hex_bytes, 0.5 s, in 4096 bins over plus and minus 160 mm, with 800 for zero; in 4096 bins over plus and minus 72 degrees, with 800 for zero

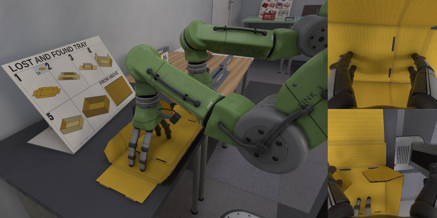R 106 367 618, 7 100 -3, 87 -8 -49, 126, tips 18 -100 127, 18 102 129, -18 101 130, -18 -100 130. L -54 395 471, -1 100 0, -47 0 -88, 126, tips 18 75 146, 18 -74 146, -18 -74 146, -18 74 147. Base. Camera 1169, -2 49 87, 100 5 0

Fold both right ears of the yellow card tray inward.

67867689D83F8018040008008008008008008008008008008007EB7F080080080080080080010580A7F47F8800800800800800800800800800800800800
